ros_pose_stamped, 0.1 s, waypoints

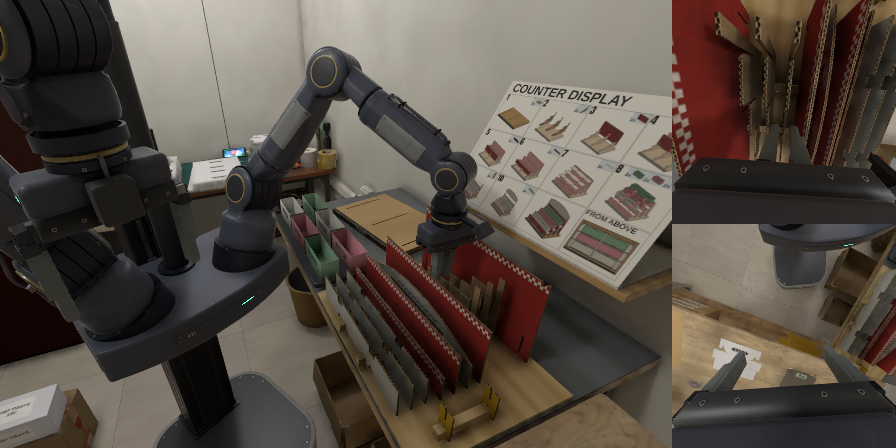R 407 -180 378, 0 0 -100, 0 100 0, 110. L 516 337 137, 0 0 -100, -45 -90 0, 15. Base. Camera 759 -250 585, -60 64 -47, 74 67 -4
right_pose: {position: {x: 0.4074, y: -0.1803, z: 0.3778}, orientation: {x: -0.001, y: -1.000, z: 0.000, w: 0.001}}
right_gripper: {position: 0.1100}
left_pose: {position: {x: 0.5162, y: 0.3369, z: 0.1373}, orientation: {x: -0.973, y: 0.229, z: 0.000, w: 0.002}}
left_gripper: {position: 0.0145}
base: {forward: 0.0000, left: 0.0000, turn_left: 0.000}

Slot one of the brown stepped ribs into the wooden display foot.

right_pose: {position: {x: 0.4076, y: -0.1802, z: 0.3772}, orientation: {x: -0.001, y: -1.000, z: 0.000, w: 0.001}}
left_pose: {position: {x: 0.5147, y: 0.3371, z: 0.0814}, orientation: {x: -0.974, y: 0.229, z: 0.001, w: -0.002}}
base: {forward: 0.0001, left: 0.0003, turn_left: -0.001}
